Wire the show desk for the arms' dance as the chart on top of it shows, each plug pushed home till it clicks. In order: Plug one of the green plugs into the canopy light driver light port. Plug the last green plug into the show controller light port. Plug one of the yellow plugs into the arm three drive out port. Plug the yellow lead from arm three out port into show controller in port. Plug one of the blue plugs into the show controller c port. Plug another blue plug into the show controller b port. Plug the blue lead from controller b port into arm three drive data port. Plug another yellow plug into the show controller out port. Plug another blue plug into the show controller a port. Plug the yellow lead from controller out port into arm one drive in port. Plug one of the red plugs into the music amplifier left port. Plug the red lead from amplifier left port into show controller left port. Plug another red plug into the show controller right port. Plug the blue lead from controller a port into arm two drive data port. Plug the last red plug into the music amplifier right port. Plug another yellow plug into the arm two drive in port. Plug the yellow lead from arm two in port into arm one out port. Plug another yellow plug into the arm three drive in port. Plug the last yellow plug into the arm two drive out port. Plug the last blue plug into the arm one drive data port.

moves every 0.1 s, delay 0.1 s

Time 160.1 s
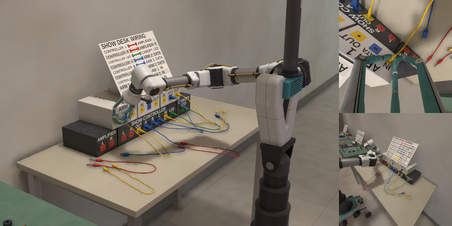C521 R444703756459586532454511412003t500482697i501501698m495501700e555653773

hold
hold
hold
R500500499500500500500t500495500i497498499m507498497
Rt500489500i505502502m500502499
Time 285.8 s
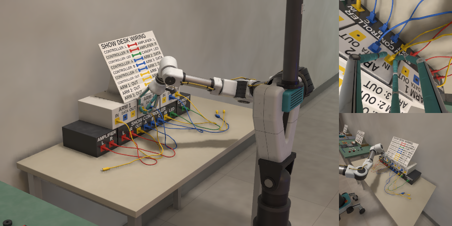C521 R471703794459585532455511412020t500464698i506503699m494503699e588667764

hold
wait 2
R505493494t500499500
R509488489
R511481478
R508479468500501500500
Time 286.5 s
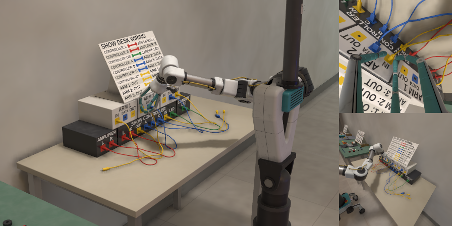C521 R473700791458585532455511412020t500464699i506503699m494503699e590667764

R497483455
R486489445500502500500
R476495437500502500500
R471497434500503500500
R470499433500503500500
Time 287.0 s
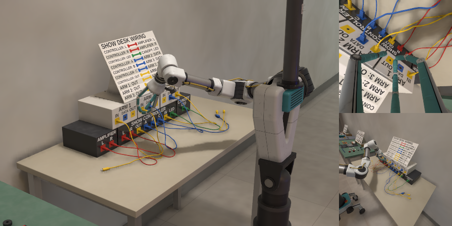C521 R468696770459585533453511413020t500464699i506503699m494503699e581668760

R470499433500503500500
R470502433500503500500
R470505434500503500500
R471513436500503500500
R472520437500503500500
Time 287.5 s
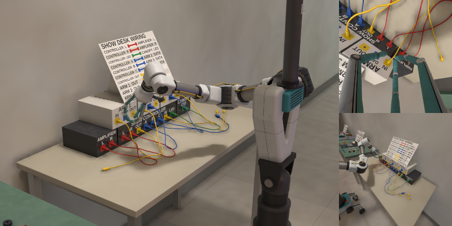C521 R457697746461585534449511415020t500464699i506503699m494503699e567669750

R473527439500503500500
R473531441500503500500e471509462
R474533442500503500500e473509461
R474534443500503501500e474508459
R475534442500503501500
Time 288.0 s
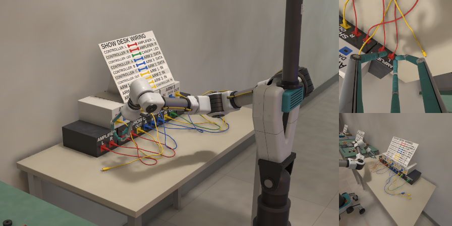C521 R446709722463585536445511417020t500464699i506503699m494503699e554673734

R475533445
R478530449500502500500
R481526457
R485520466
R489514475
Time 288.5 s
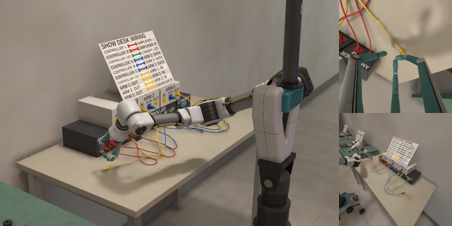C521 R436723700464586537442511419020t500464699i506503699m494503699e543676713

R494508484500500501500
hold
hold
hold
hold
hold
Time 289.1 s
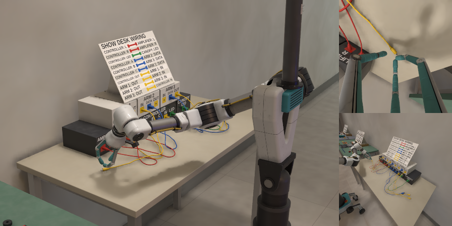C521 R434725696463585537442511419020t500464699i506503699m494503699e542676709

hold
R503499503
R505499506500499500500
R506499507500492500500
R505499506500484500500
R504499505500478500500
R503499504500476500500
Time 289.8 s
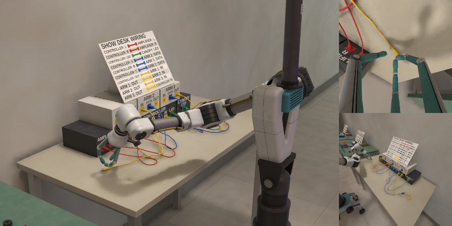C521 R436725698461585535448511415020t500464699i506503699m494503699e545677714

R503499503500475500500
R503499502500475500500
R503498502500475500500
R502498503500475500500
R502499503499475500500
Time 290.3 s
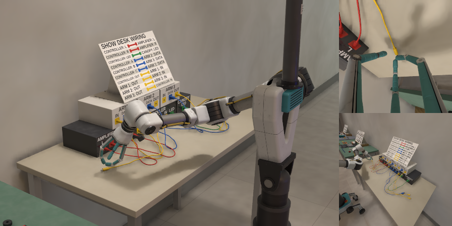C521 R436725699451585518484511402020t500464699i506503699m494503699e553678728

R502499503499475500500
R502499503499475500500
R501499503500475500500
R501499503500475500500
R501499503500475500500
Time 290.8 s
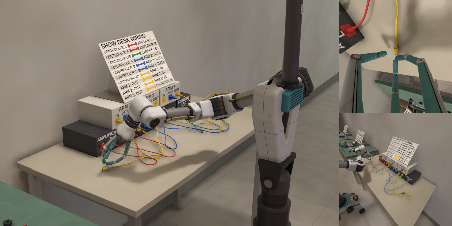C521 R437725699448585501515510402020t500464699i506503699m494503699e557676736

R501499503500475500500
R501499503500476500500
R502499504500482500500
R503498506500488500500
R504499504
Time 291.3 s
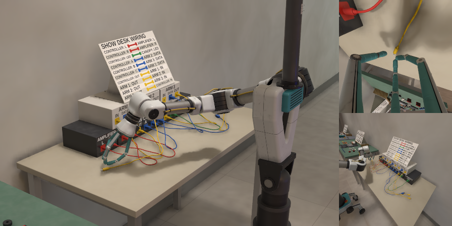C521 R437725700451585484547511412020t500464699i506503699m494503699e559672741

R503499502500497500500
hold
hold
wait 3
R500504498500499500500
R500510498
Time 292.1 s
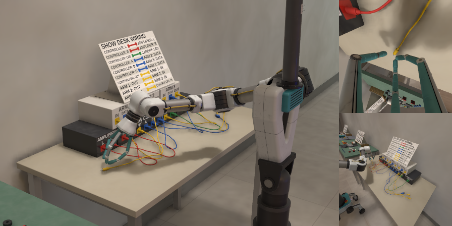C521 R438725701452585481552510415020t500464699i506503699m494503699e560671743

R500517498500498500500
R500519499500497500500
R500519499
R501516499
R501513499
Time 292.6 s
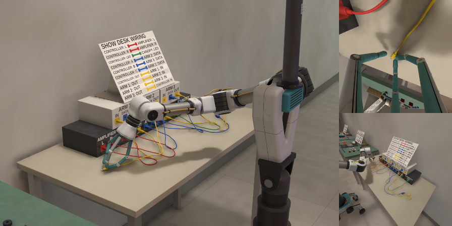C521 R438731701452585479554510417020t500464699i506503699m494503699e561673742

R501510499
hold
Ri503501503
Ri506502504
Ri508502504
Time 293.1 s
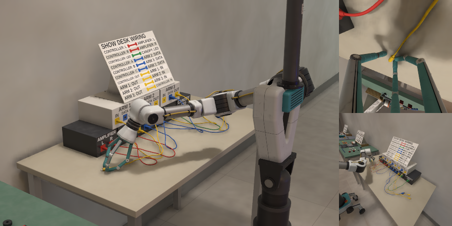C521 R438735701452585479555510417018t500464699i502502698m492503700e561675741

Ri511503505
Ri514504505
Rt500504500i500500501m506498499
hold
Rt500504500
Rt500504500m506499499
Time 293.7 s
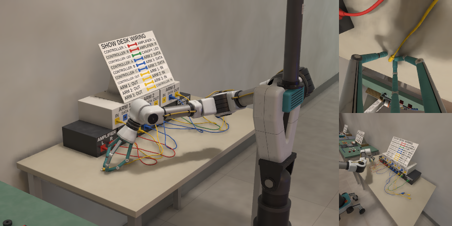C521 R438735701452585479555510417015t500468699i501501698m492503701e561675741

Rt500504501
R500504499t500504501
R500505499t500505500
Rt500506499
R500506498t500506499
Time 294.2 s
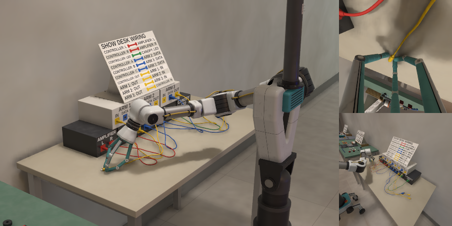C521 R438735701452585479555510417012t500473700i500501698m492503701e561675741

Rt500505500
Rt500499500i503501501m505499498
Rt500510497i490493496m519491492
Rt500522492i477486487m532483483
R500504499t500530489i468481480m541479476
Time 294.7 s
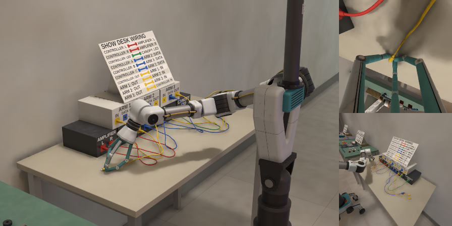C521 R438735701452585479555511417008t500477699i500500697m492502701e561675741

R501500499m541480476e500496503
R500493499t500526490
R501484501500501500500
R503474503500503500500t500522492i474483484m537483479
R508466510500506500500t500517495i480487488m531487484
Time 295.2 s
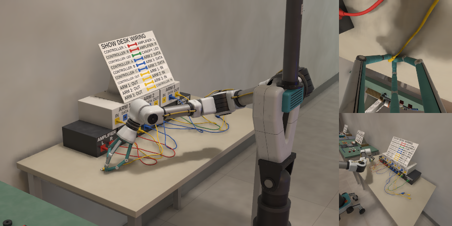C521 R438733701452585479554510417006t500481697i498501697m492500700e561673743

R513463519500509500500
R518463529500513500500i480486489
R524464536500517500500
R526463540500520500500
R527463542500522500500
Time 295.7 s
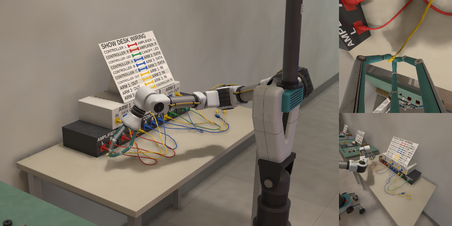C521 R444719712449585487540510409006t500481697i498501697m492500700e568669751

R526464542501524500500t500520493i476485486m534484482
R526465541501524500500t500523492i473483483m538482479
R525467541501524500500t500526490i470481480m541481476
R526469542500524500500
R526474544500524500500i470481481
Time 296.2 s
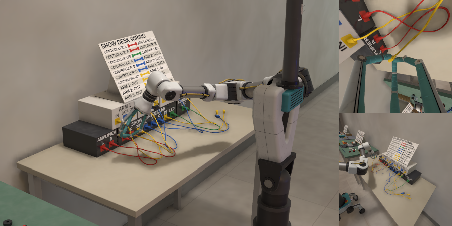C521 R454704731447585505508511401006t500481697i498501696m492500700e577665759

R528480546500525500500t500518495i478485488m533485483
R529488548501524500500t500516495i480486489m531486484
R530496550501524500500
R529502550501522500500
R528506549500520500500
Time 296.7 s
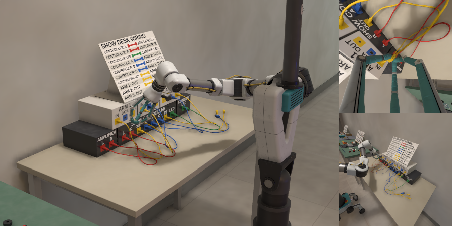C521 R465698750451584521477511403007t500481697i498501697m492500700e583664763

R522508544500516500500
R515509540501513500500
R505508531501509500500
R496506521501506500500
R492503512
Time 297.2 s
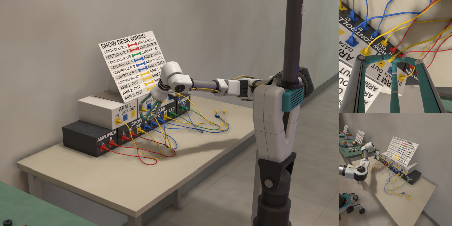C521 R473702769457584532456511411007t500481697i498501697m492500700e590665765

hold
hold
hold
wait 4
R497499501
R493499503500499499500
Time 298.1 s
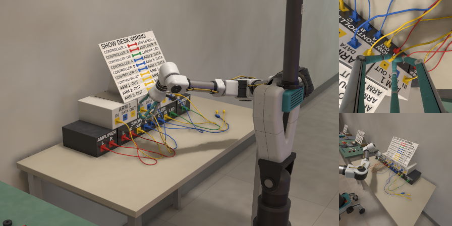C521 R471703773458584533453511412007t500481697i498501697m492500700e589665765

R489498506499498499500
R487498507
R487498507499498499500
R488498506499498499500
R490498505
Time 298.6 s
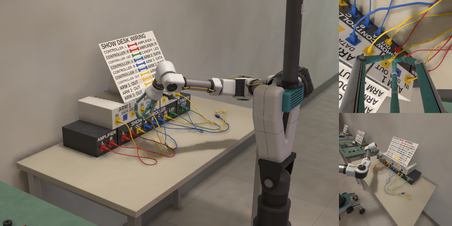C521 R467703775458585532455511411007t500481697i498501697m492500700e585664764

R492498504
R494499503
R495499503
R496499502
R496498502
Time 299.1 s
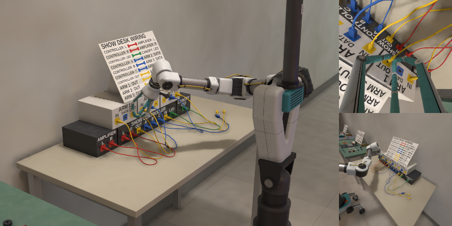C521 R463703777458586530456510411007t500481697i498501697m492500700e582663763

R496498502
R494498502t500520494i476484486m534484482
R494498503t500523492i473483483m538483479
R493498503t500526491i469481481m541481476
R493498504
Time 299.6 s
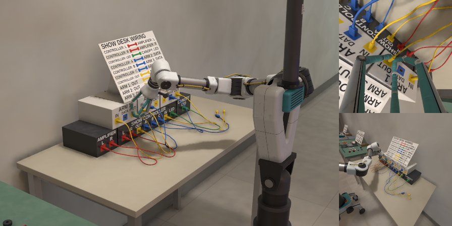C521 R462703779459586530456510411006t500481697i498501697m493500700e581662762

R492498504
R491498505
R491498505
R492498504
R491498505501499501500t500525491
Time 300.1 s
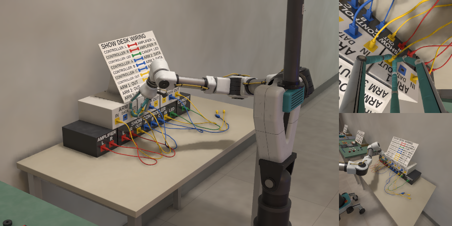C521 R461703780459586530456510411005t500482697i499501697m493501700e579662761

R491498505
hold
Ri467480480
hold
hold
R495499502
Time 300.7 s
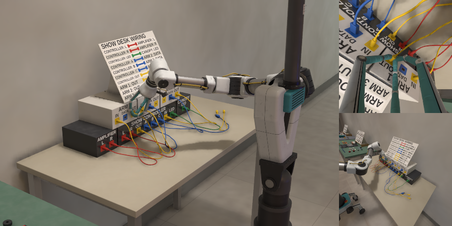C521 R460703780459586530456511411003t500482697i502502697m496501700e579661761

R497500500
R499500498
R501500497
R501499497
hold
R500499498
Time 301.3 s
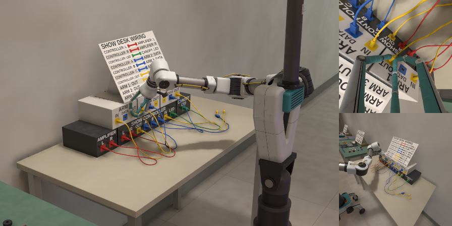C521 R461703780458585531456511411004t500482697i501501697m495501700e580662762

hold
hold
Rt500489500i505502502m500502499
hold
Rt500489500
Rt500489501m501501500
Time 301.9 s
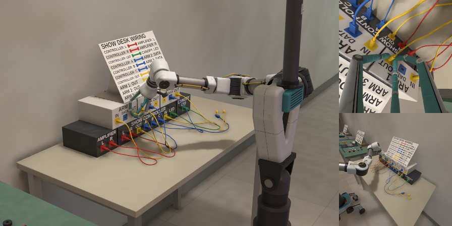C521 R461703779458585531457511411015t500471697i506503699m494503699e580662762

Rt500493502
Rt500497502
hold
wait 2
R504494495
R510488491
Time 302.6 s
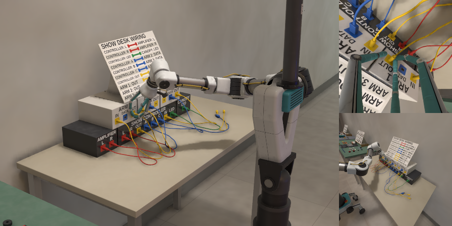C521 R461703780458585531457511410020t500465699i506503699m494503700e580662762

R519482491500501500500e513493509
R528479496500503500500
R537483512500506499500
R543489527500509499500
R546495539500512499500
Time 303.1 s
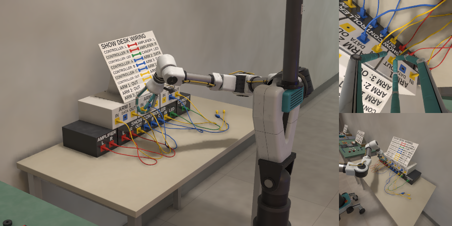C521 R472696781460585533452511413020t500465699i506504699m494503700e589660767

R548498545500513500500
R548498546500515500500
R548498547500516500500
R547500547500517500500
R547501548500517500500
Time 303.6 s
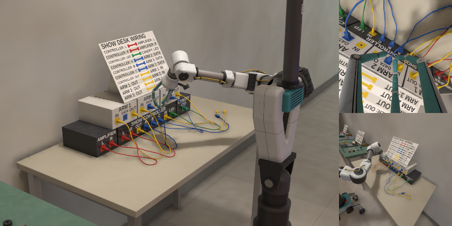C521 R490696799466586539437511423020t500465699i506504699m494503700e601659771

R547502548500518500500
R548502548500519500500
R547502547501519499500e525494504
R547502547501519499500
R547502548501519499500
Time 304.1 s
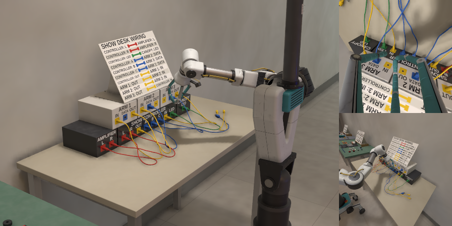C521 R512698822479586547418511444020t500465699i506504699m494503700e615657773

R547502548500520500500
R547503548500520500500
R547503548500520500500
R547505548501519500500
R547507548501519500500
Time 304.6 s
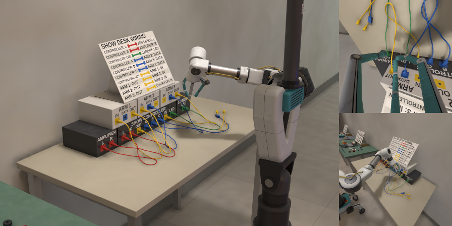C521 R530699841491586551406510466020t500465699i506504699m494503700e620656774

R545516546501518500500
R542524543501517500500
R540532541501516500500e498505499
R539535540501516500500
R539535539501515500500
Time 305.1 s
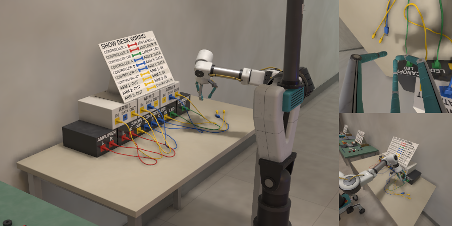C521 R550710862505586551401510493020t500465699i506504699m494503700e622657774

R537535538500513500500
R534531534500511500500
R529526529501509500500
R523520521501506500500
R517514515501504500500
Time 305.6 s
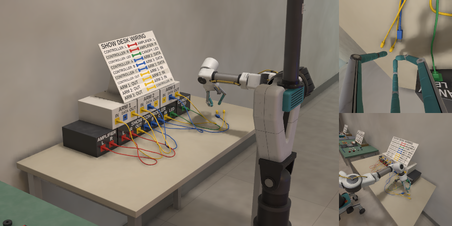C521 R563723877513586550401511508020t500465699i506504699m494503700e617660773

R511507509
R505502503
hold
hold
hold
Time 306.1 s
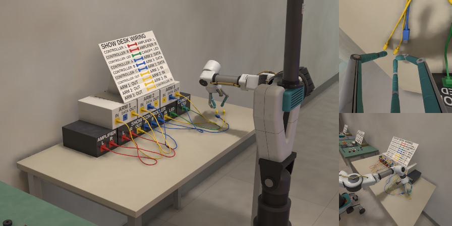C521 R566725879514586550401511510020t500465699i506504699m494503700e616661772

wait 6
R501503497501498500500
R501508496501496500500
R502515496501494500500
R502518497500493500500
R501518497500494500500
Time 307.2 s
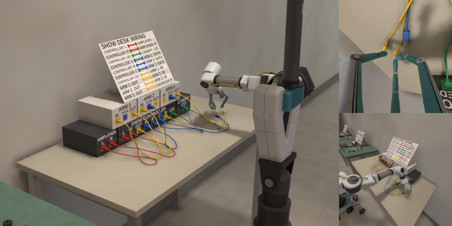C521 R566729879512585551401511506020t500465699i506504699m494503700e619662772

R501515498
R501512498
R501508498
R500505498
Ri503501502
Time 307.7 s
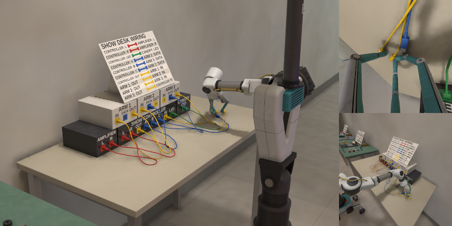C521 R566734879510585552401511501018t500465699i503502698m493503700e619664771

Ri505502504
Ri506502504
Ri508503504
Ri511505504
Ri514506505
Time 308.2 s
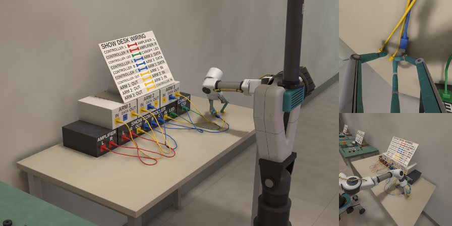C521 R566734879510585552401510501018t500465699i503501699m492503700e619664771

Rt500503500i499500501m506498499
Rt500504500
Rt500504500
Rt500504500
Rt500504500i501501501
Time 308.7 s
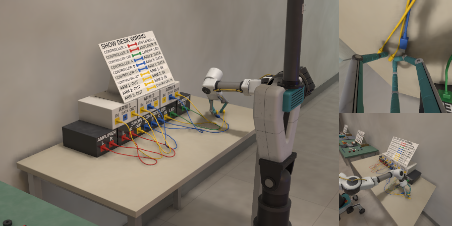C521 R566735879510585552401510501013t500470699i501500698m492502701e619664771

R502503498t500504500
R502504498t500504500
Rt500504500
R502504499t500504500
Rt500504500
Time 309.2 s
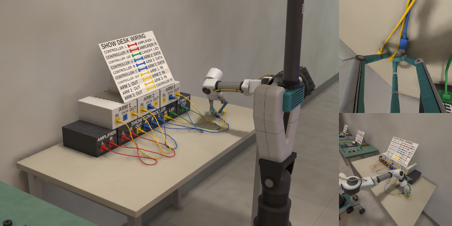C521 R566735879509585552401510501009t500476699i500500698m492502701e619665771

Rt500506498i494497497m514494494
Rt500517494i481489490m528486486
Rt500527490i469482481m540479477
R501503498t500527490i468481480m541480476
R502500498
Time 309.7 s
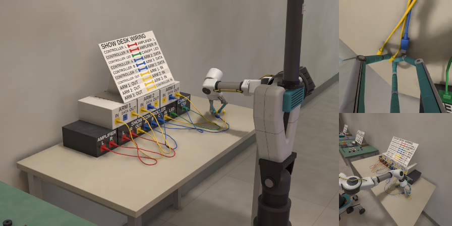C521 R566735879509585552401510501006t500481697i498500697m492500700e619665771

R502495498
R503487497500499500500
R502477495500498500500t500524492i470481482m540481477
R501467493500496500500t500516495i479487488m531486484e516486504
R500459489500493500500
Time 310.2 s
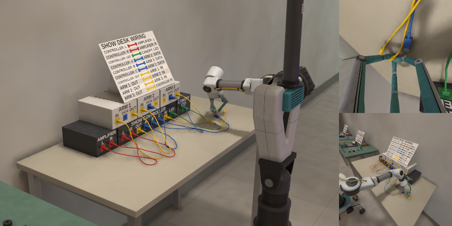C521 R566731878509585552401510500007t500481697i498500697m492500700e621664772

R498454484500490500500
R493450477500486500500
R486452471500483500500
R476458466500481500500
R468466462500479500500t500517495i478486488m532486484
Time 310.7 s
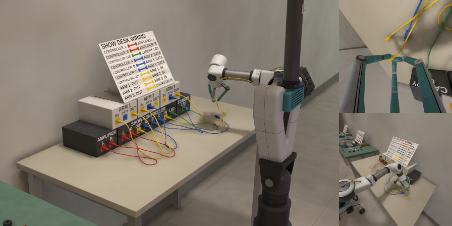C521 R562712870498585553403511480007t500480697i498500697m492500700e635655774

R463472460500478500500
R462476460500477500500t500516495i479487488
R461480459500477500500
R461483460500477500500
R460486459500477500500
